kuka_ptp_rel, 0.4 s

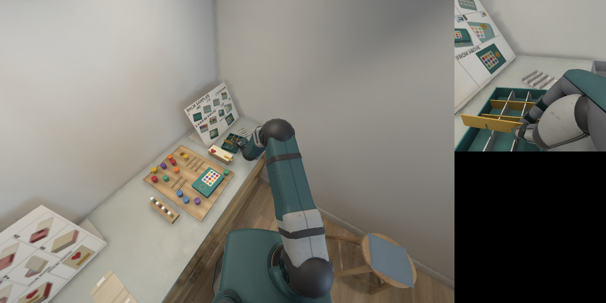R joints -17 59 98 -33 58, 695 236 51, 31 63 -71, 90 -43 2, 0, tips 16 41 124, 17 53 126, 7 45 62. Torso joints 689. Base. Head 9 51. Camera 15 185 815, 62 10 -78, 16 -99 0

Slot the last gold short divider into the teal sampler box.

PTP_REL {A1 0.06, A2 0.81, A3 -0.20, A4 -0.61, A5 -0.04}
